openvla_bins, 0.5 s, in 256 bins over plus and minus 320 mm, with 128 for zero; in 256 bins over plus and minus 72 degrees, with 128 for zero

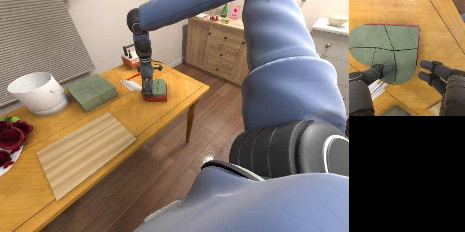R -147 -158 821, 0 67 74, 1 74 -67, 56, tips 0 -40 164, 15 39 166, -15 39 166. Camera 1343, 0 -66 -75

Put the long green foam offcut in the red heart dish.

128 122 121 128 128 128 94 128 130 128 128 128 128 128 128 128
